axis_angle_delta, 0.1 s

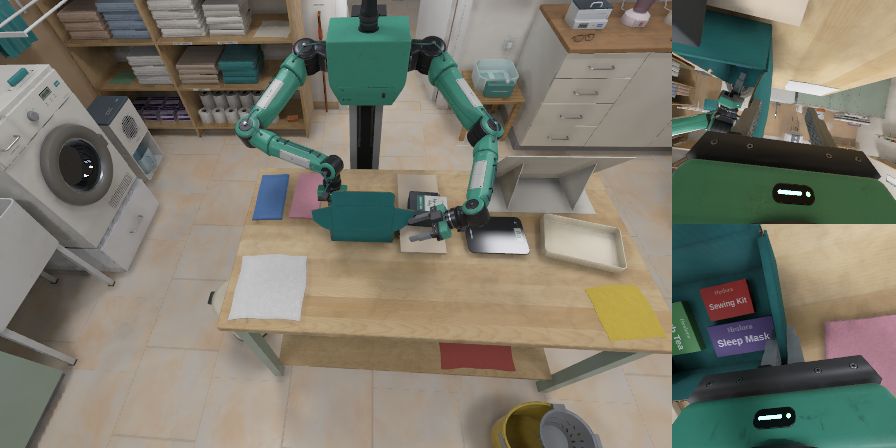R 624 -118 927, 26 0 -97, 0 -100 0, 9. L 767 170 1032, 0 -87 -50, 100 0 0, 64. Base. Camera 1433 0 1988, -58 -8 -81, -7 100 -5

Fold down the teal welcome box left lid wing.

right position: -0.1 -0.1 -0.4; rotation: -0.70 0.12 -0.70 0.2; gripper: 0.0
left position: -1.5 -0.4 0.0; rotation: -0.18 -0.20 -0.96 0.2; gripper: 6.4
base: 0.0 0.0 0.0
